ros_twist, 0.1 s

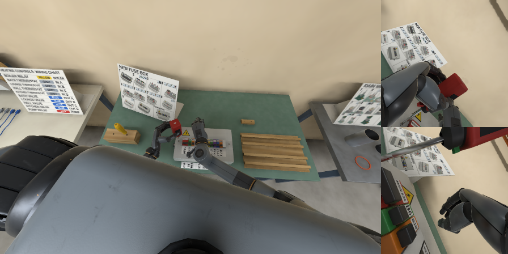R 470 70 956, 75 -7 -66, 57 58 59, 10, tips 17 33 124, 25 60 124, 6 60 125, -13 40 67. L 348 171 1082, 69 -72 0, -72 -69 0, 36, tips 17 -17 124, 26 -70 124, 6 -70 125, -15 -70 121. Base. Head 17 63. Camera 110 18 1627, 44 13 -89, 29 -96 0

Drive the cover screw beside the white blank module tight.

right_twist: {linear: {x: 0.000, y: 0.000, z: 0.000}, angular: {x: 0.00, y: 0.00, z: 0.00}}
right_gripper: {position: 0.010}
right_thumb: {thumb_x: 0.000, thumb_y: 0.000, thumb_z: 0.000}
right_index: {index_x: 0.000, index_y: 0.000, index_z: 0.000}
right_middle: {middle_x: 0.000, middle_y: 0.000, middle_z: 0.000}
right_ring: {ring_x: 0.000, ring_y: 0.000, ring_z: 0.000}
left_twist: {linear: {x: 0.000, y: 0.004, z: -0.005}, angular: {x: 0.00, y: 0.00, z: 0.00}}
left_gripper: {position: 0.021}
left_thumb: {thumb_x: 0.000, thumb_y: 0.000, thumb_z: 0.000}
left_index: {index_x: 0.000, index_y: 0.000, index_z: 0.000}
left_middle: {middle_x: 0.000, middle_y: 0.000, middle_z: 0.000}
left_ring: {ring_x: 0.000, ring_y: 0.000, ring_z: 0.000}
cmd_vel: {linear: {x: 0.000, y: 0.000}, angular: {z: 0.00}}
head: {pan: 0.00, tilt: 0.00}
